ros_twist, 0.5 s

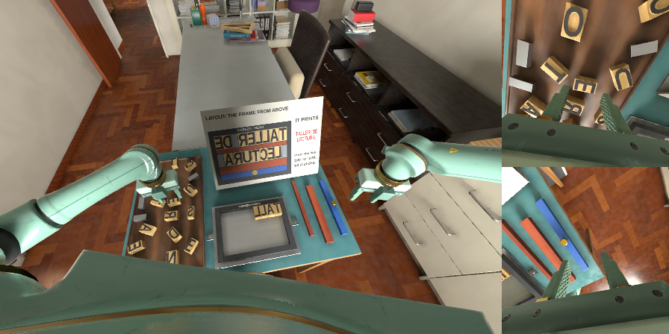R 404 -300 130, 0 0 -100, 0 -100 0, 50. L 353 324 64, 0 0 -100, 42 -91 0, 52. Base. Camera 114 10 654, 56 8 -83, 13 -99 0

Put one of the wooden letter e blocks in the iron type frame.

right_twist: {linear: {x: 0.000, y: 0.000, z: 0.000}, angular: {x: 0.00, y: 0.00, z: 0.00}}
right_gripper: {position: 0.050}
left_twist: {linear: {x: 0.000, y: 0.002, z: -0.046}, angular: {x: 0.00, y: 0.00, z: 0.02}}
left_gripper: {position: 0.059}
cmd_vel: {linear: {x: 0.000, y: 0.000}, angular: {z: 0.000}}
